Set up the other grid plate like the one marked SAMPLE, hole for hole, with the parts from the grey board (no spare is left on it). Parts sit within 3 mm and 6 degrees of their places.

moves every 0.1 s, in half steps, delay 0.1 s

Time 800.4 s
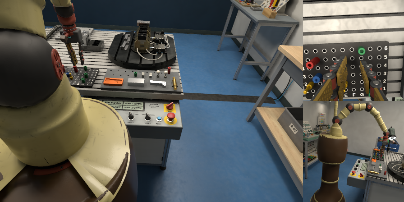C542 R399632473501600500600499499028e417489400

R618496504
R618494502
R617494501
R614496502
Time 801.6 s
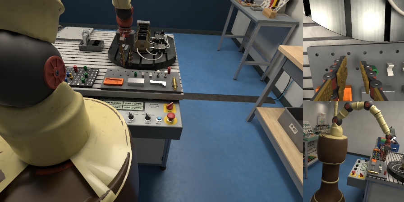C542 R468632475500600500600500499028e455488401

R612496501
R612496501
R612496501
R610494502
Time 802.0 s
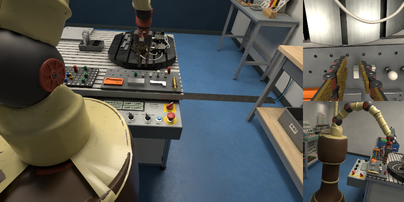C542 R491632476500600500600500499028e467491401

R601496501
R589496500
R577494502
R565496499
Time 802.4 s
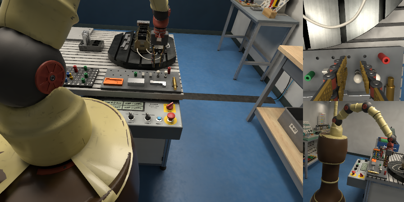C542 R511632477500600500600500499028e478495401

R556496500
R546496500
R538494498
R529494497
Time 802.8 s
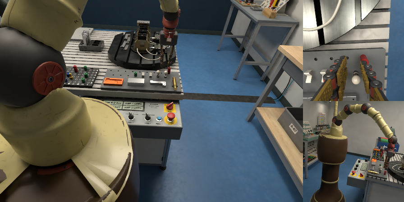C542 R522632478501600500600499499028e484499401

R522494498
R518494499
R514496497
R510498496
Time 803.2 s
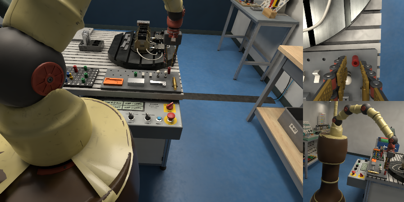C542 R527631478501600500600499499028e487500401

R506498496
R503498497
R499498497
hold
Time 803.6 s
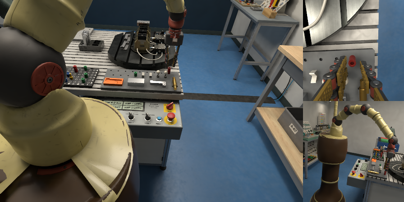C542 R529632478501600500600499499028e488501401

hold
R499496497
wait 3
R497496497
R494496498
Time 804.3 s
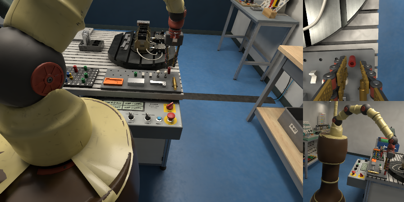C542 R529632478501600500600499499028e488501401

R493496497
hold
hold
hold
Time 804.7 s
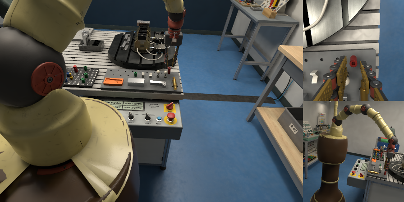C542 R528632478501600500600499499028e488501401

R500500496
R499504497
R499512497500498500500
R501516498
R500520496
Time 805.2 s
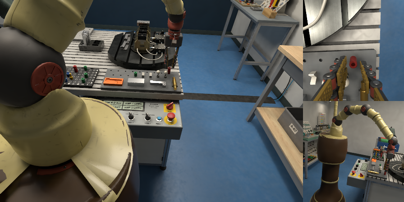C542 R528634478501600500600499500028e488502401

R499520497
R497520497
R498514499
R499508497
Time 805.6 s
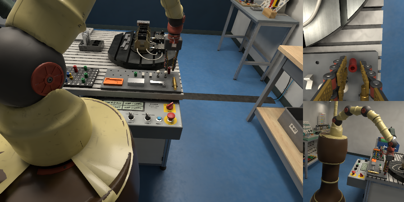C542 R528639478501600499600499500028e489506403

R499506497
R497504497
R497504497
R499502497
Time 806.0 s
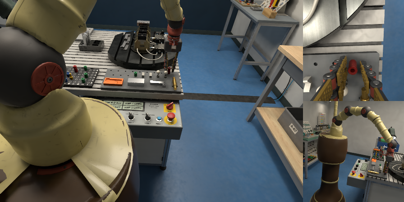C542 R528641478501600500600499500028e489507403

hold
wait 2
R497496497500500500472
hold
hold
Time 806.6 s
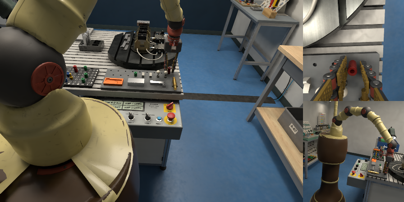C542 R528642478501600500600499500028e489508403

hold
hold
hold
hold
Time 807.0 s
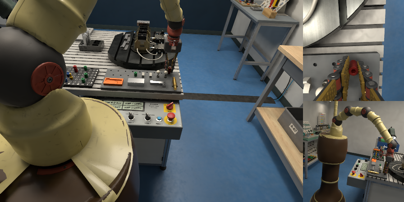C542 R528642478501600499600499500016e489508403

hold
hold
hold
R499488497
R499480497
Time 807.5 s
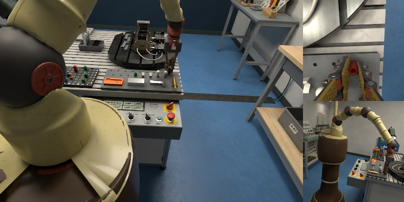C542 R528642478501600499600499500016e489508403

R499466497503500499500
R495458496
R480454496
R460460496
